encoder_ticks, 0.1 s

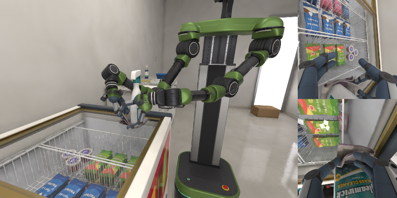R joints 46 31 93 41 -110 153, 487 -518 891, -16 33 -93, -98 -15 12, 30, tips 0 -24 145, 12 23 146, -12 23 146. L joints -46 50 43 75 -36 84, 595 -454 910, 32 -65 -69, -15 -75 64, 55, tips 0 36 146, 12 -35 146, -12 -36 146. Torso joints 512. Camera 1123 -187 1163, -93 -27 -25, -29 96 1
2568,2400,3102,2509,792,3793,30,0,-24,145,12,23,146,-12,23,146,1521,2615,2537,2903,1635,3001,55,0,36,146,12,-35,146,-12,-36,146,512

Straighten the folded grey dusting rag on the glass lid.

2564,2403,3096,2507,797,3794,23,0,-20,145,12,19,146,-12,19,146,1521,2615,2537,2903,1635,3002,55,0,37,146,12,-36,146,-12,-37,146,512
